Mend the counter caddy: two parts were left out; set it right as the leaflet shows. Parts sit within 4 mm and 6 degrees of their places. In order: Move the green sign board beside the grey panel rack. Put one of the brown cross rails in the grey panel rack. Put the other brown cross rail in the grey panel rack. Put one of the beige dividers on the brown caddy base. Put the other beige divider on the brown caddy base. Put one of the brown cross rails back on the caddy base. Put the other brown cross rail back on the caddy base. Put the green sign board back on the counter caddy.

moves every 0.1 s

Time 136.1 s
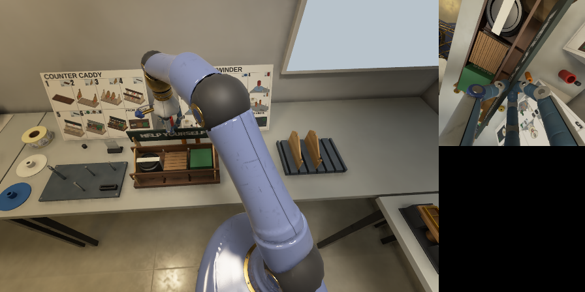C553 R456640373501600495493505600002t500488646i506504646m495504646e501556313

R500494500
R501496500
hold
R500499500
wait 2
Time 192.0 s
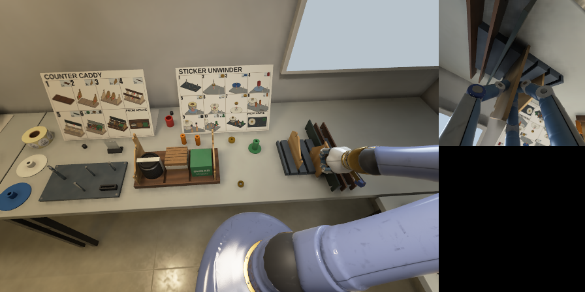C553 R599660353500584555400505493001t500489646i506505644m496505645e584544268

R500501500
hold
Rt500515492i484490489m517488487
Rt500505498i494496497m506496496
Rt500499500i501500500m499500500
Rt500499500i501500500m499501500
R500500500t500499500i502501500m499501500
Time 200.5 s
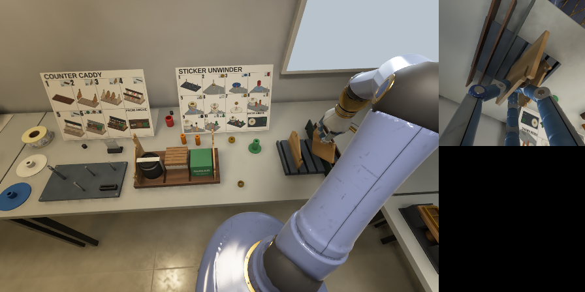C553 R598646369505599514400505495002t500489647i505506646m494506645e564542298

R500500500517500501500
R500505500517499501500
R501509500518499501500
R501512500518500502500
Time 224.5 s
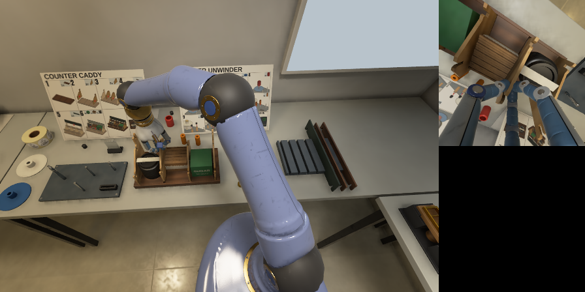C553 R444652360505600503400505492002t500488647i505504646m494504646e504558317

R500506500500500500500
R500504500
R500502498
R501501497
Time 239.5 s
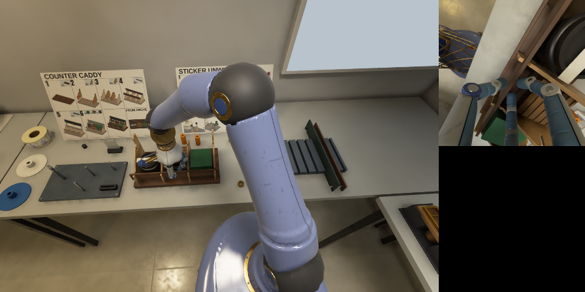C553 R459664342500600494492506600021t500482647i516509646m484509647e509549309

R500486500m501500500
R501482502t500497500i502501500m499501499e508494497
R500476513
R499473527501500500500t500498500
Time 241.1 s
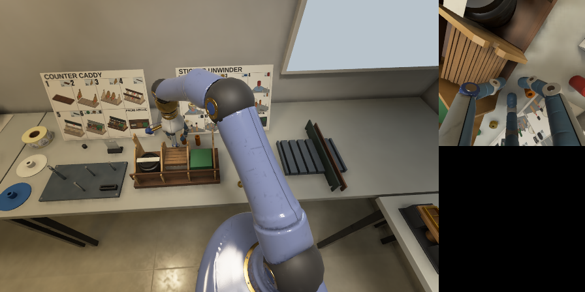C553 R456664377501600499493501600025t500480647i517510646m483510646e506566325

R501500487
R500500488
R500500488
R500500489
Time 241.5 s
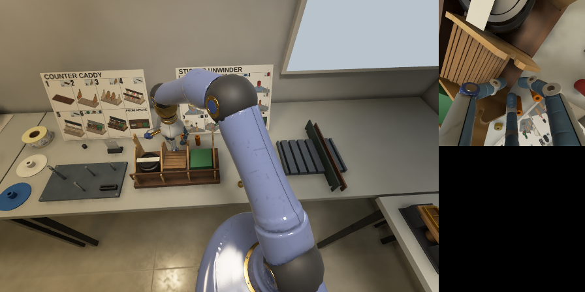C553 R457664372501600499493501600024t500480646i517510646m483510646e506562322

R501500493
Rt500498500
hold
Rt500498501
R500498500
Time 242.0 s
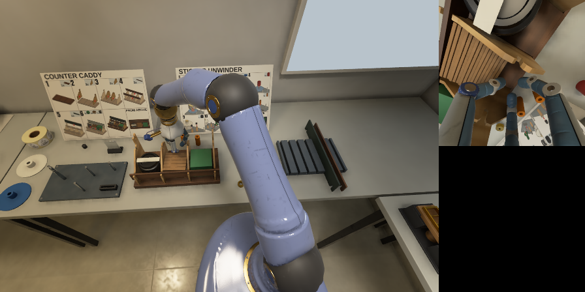C553 R457664371501600499493501600025t500479646i517510646m483510646e506561321

R500493500
R500487500
R500480500t500501500
R501474500
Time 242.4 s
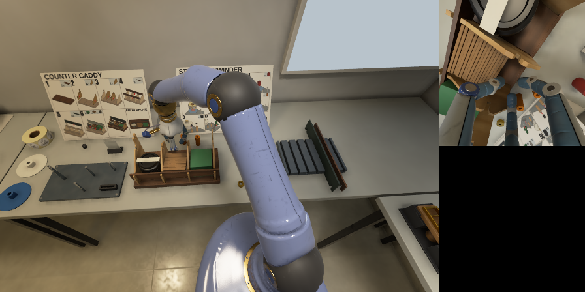C553 R457659371501600499493501600025t500479647i517510646m483510646e507559320

R510466499500497500500
R521461500500494500500
R534465500500491500500
R543474501499488500500
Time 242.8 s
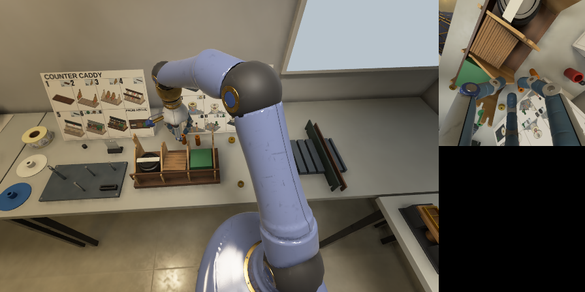C553 R465644371501600500485500599025t500479647i517510646m483510646e515550314

R549482501499486499500
R552488501499485499500e530487490
R553492501499485499500
R553495501499485499500
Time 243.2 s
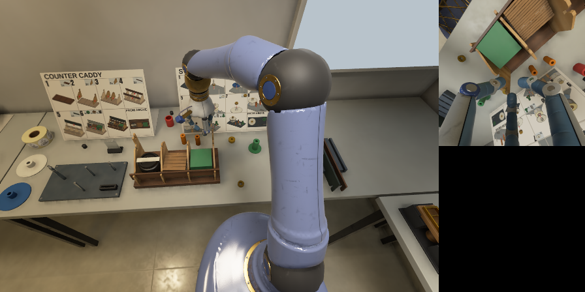C553 R488637371501600499463501593025t500479647i517510646m483510646e528543308

R552497501499486499500
R553499501499486499500
R553501501499485499500
R553502501499485499500
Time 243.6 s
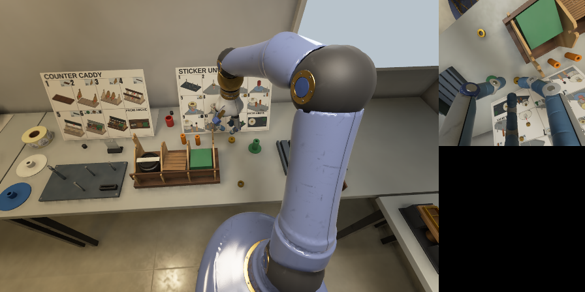C553 R511637372501600499443502582025t500479647i517510646m483510646e538540304

R553503501499485499500
R553504501499485499500
R552505500499486499500
R552506500500486499500
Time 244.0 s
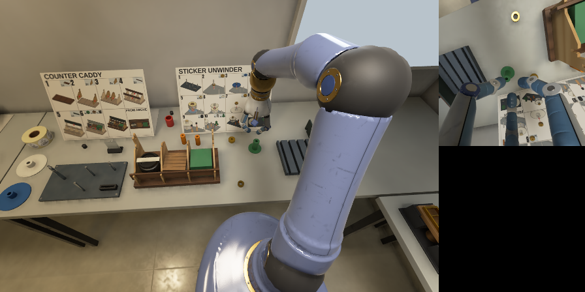C553 R534639373502600498426503567025t500479647i517510646m483510646e546540302

R552507501500485499500
R552508501500485499500
R552509501500486499500
R552509501500486498500
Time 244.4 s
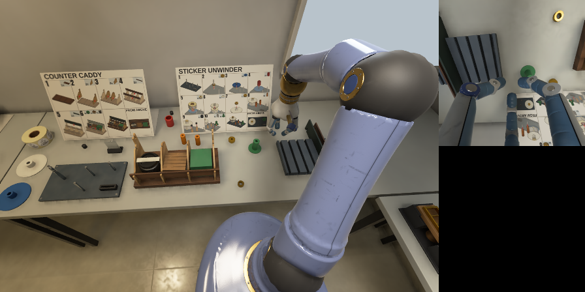C553 R555642373502600499414503551025t500479647i517510646m483510646e554541302

R552511501500485498500
R551512500500485499500e527510504
R551513500500486499500
R551514501500486499500
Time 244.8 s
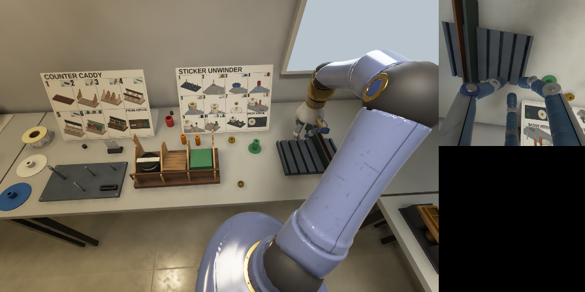C553 R578647374503600499405504531025t500479647i517510646m483510646e566546304

R549516501500486499500
R549518500500487499500
R548521500500487499500
R546524500500487498500
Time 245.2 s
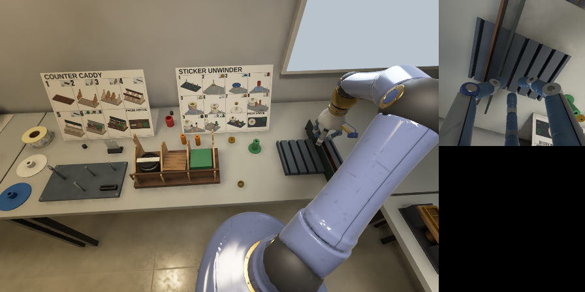C553 R602656374504600499400504507025t500479647i517510646m483510646e578554307

R538526500500489498500
R529526500500492499500
R518523501501495499500
R508518501
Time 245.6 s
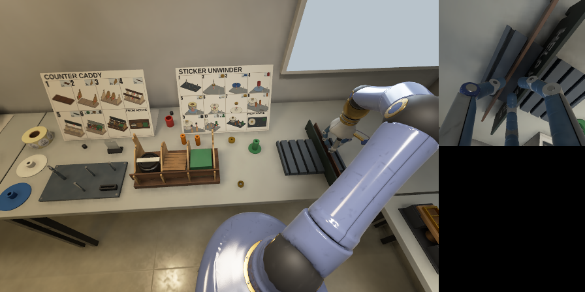C553 R615667375505600500400505494025t500479647i517510646m483510646e586564309

R501509500
R499503500
hold
hold
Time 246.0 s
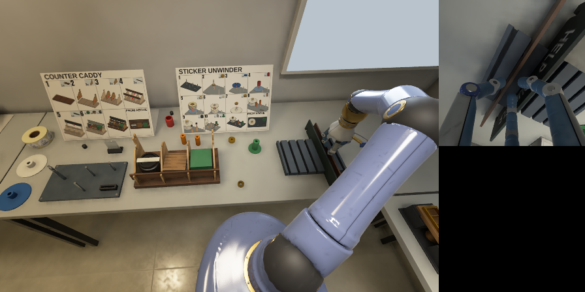C553 R616670375505600500400505494025t500479647i517510646m483510646e587565310

hold
hold
R501506500
R501513499t500504499i498499500m502499500
R501515499t500506499i496498500m504498500
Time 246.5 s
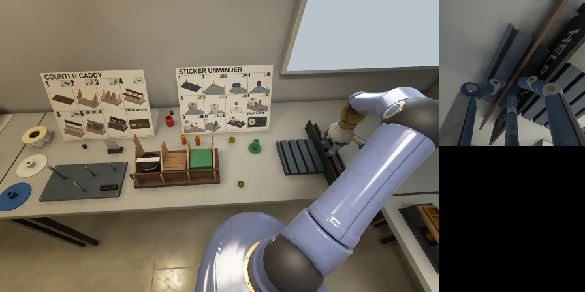C553 R616673375505600500400505494024t500480647i517510646m483510646e587566311

R500513499
R500507500t500504500i496497500m504498500
Rt500504500i496497500m504498500
Rt500504500i496497500m504498500
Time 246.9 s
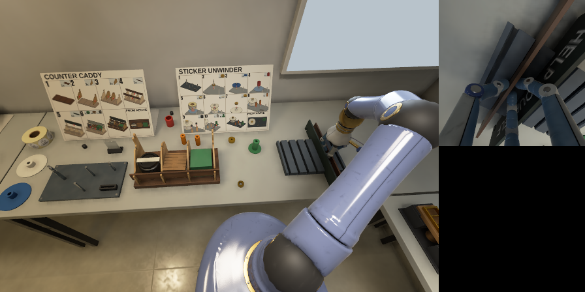C553 R616676374505600500400505494014t500486646i513508647m487508646e588568311

R499500500t500500501i498499500m504497500
Rt500499500i500500499m504497500
R500500500m505497500
Ri501500500m505496500
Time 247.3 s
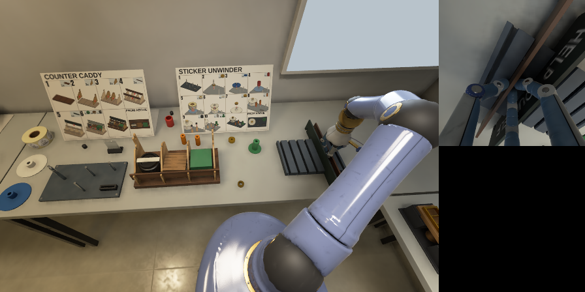C553 R616676374505600500400505494010t500486647i511507646m491506647e588567311

Rm505496499
Rt500507497i493496497m507495495
R500498500t500513493i485492491m514491489
R500492500t500518491i481489487m518488485
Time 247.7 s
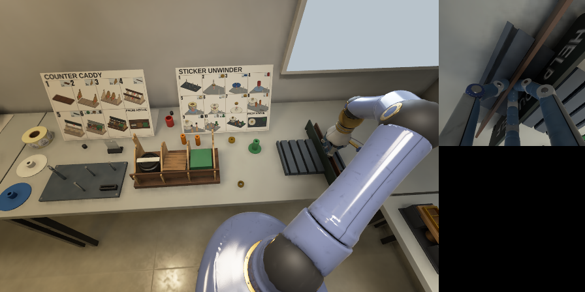C553 R616676374505600500400505494003t500487646i508505645m496504646e588567311

R500485500
R500483500
R500484500t500515492
R500490500
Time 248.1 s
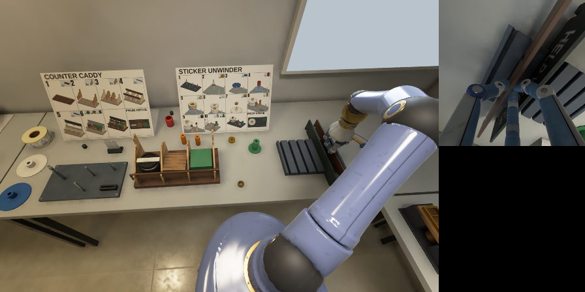C553 R616669375506600501400506494002t500488646i507505644m496505645e587564310

hold
hold
R498491500
R494480499500501500500
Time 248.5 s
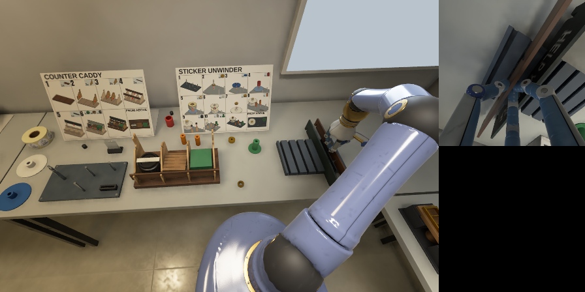C553 R616667374505600500400505494002t500488646i507505644m496505645e586563309

R485472499500504500500
R476467499500507500500
R466467499500509500500
R458470499500512501500
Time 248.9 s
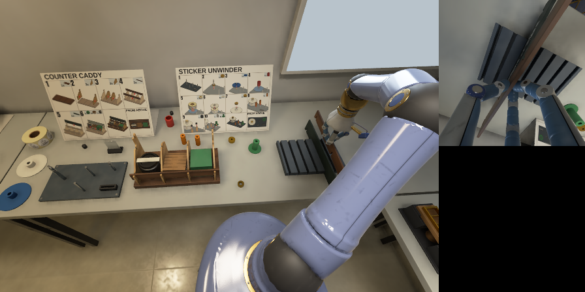C553 R608655374506600501400506501002t500488646i507505644m496505645e578554305

R454475498499513501500
R452478498499514500500
R450480498500514500500
R449482498500514501500
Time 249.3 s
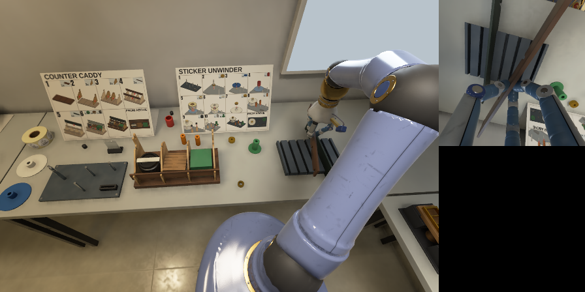C553 R585644373507600499403506524002t500488646i507505644m496505645e565545302

R448485498500515501500
R448487498499515501500
R448487498499514501500
R448488498500514500500
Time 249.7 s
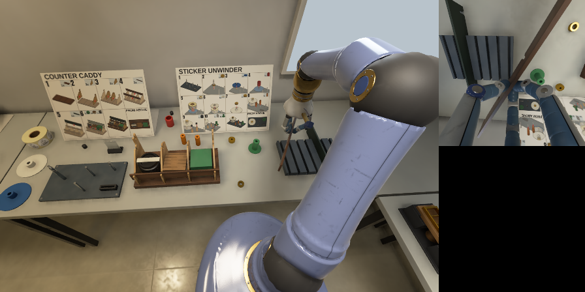C553 R562637371506600498411506545002t500488646i507505644m496505645e554540299

R447490498500515500500
R447491498500515501500
R448492498500515501500
R448492498500515501500e487500503
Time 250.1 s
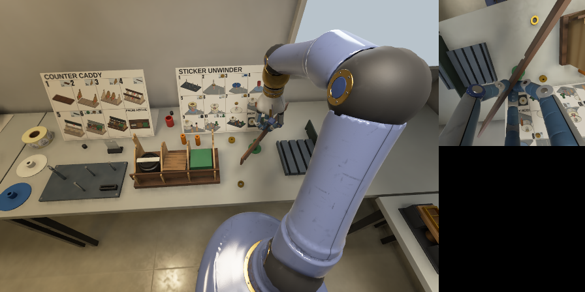C553 R539633370506600497424507564002t500488646i507505644m496505645e545538298

R447493498500514501500e488502505
R448494498499514500500
R448495498499515500500
R447496498500515501500
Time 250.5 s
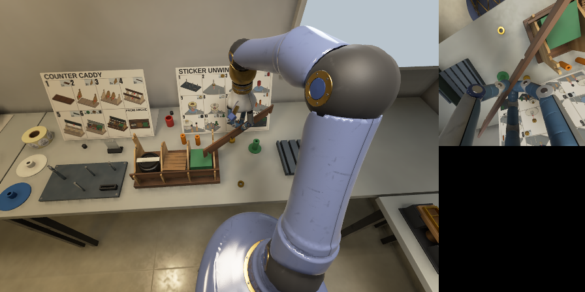C553 R516630369506600495440508580002t500488646i507505644m496505645e539539301

R447497498500515501500
R447498498500515501500
R448499497500515501500
R448500497500515500500
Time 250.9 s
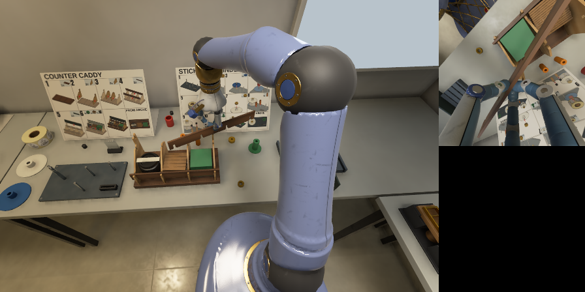C553 R495630368504600494457507590002t500488646i507505644m496505645e530542306

R448502498500515500500
R447504498500515501500
R448506497500515501500
R451510498501514501500
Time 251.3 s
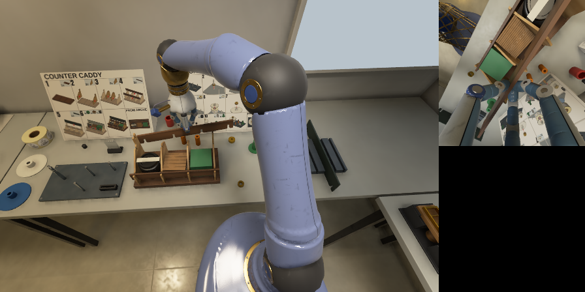C553 R469631366503600492483508598002t500488646i507505644m496505645e519548312

R462519499501511500500
R475525499500507501500
R488524500500504501500
R497519500
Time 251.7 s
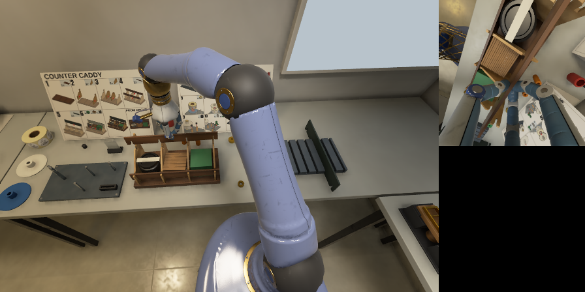C553 R457641366503600492495508600002t500488646i507505644m496505645e511554316

R500510500m515487487
R501502500
hold
hold
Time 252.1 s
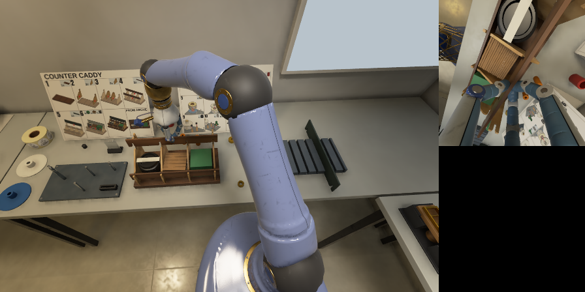C553 R457644366502600492495508600002t500488646i507505644m496505645e511555317

R500502501501500502500
R500505502
R501507501500500502500
R500509500
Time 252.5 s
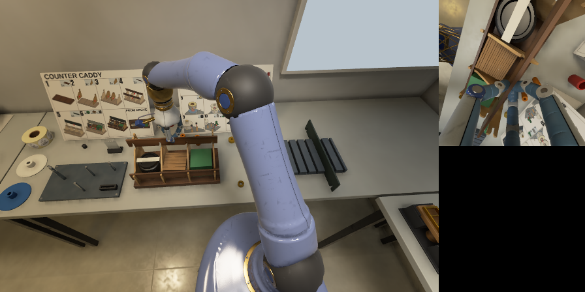C553 R457646366500600493495507600002t500488646i507505644m496505645e511555317

R500509500
R500509500
R500509500
R501509500
